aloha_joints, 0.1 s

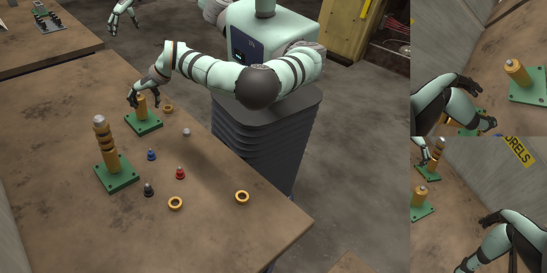R joints 114 110 -84 127 -105 76 -168, 424 -319 269, 0 0 -100, 98 20 0, 81, tips 13 -10 103, 18 89 104, 3 89 105. L joints 104 51 -83 114 86 -71 85, 486 7 161, 2 -2 -100, -86 51 -3, 51, tips 13 -8 104, 20 -71 105, 5 -71 105. Torso joints 230. Base. Camera 692 733 705, -37 -63 -68, -87 50 0
[1.820, 0.889, -1.442, 1.993, 1.503, -1.234, 1.478, 0.63, 0.013, -0.008, 0.104, 0.020, -0.071, 0.105, 0.005, -0.071, 0.105, 1.982, 1.916, -1.472, 2.217, -1.829, 1.333, -2.933, 1.00, 0.013, -0.010, 0.103, 0.018, 0.089, 0.104, 0.003, 0.089, 0.105, 0.230, 0.000, 0.000, 0.000]

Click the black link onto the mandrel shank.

[1.757, 1.021, -1.444, 2.031, 1.476, -1.200, 1.412, 0.63, 0.014, -0.007, 0.104, 0.020, -0.071, 0.105, 0.005, -0.072, 0.105, 1.982, 1.917, -1.472, 2.217, -1.829, 1.333, -2.934, 1.00, 0.013, -0.010, 0.103, 0.018, 0.089, 0.104, 0.003, 0.089, 0.105, 0.230, 0.000, 0.000, 0.000]
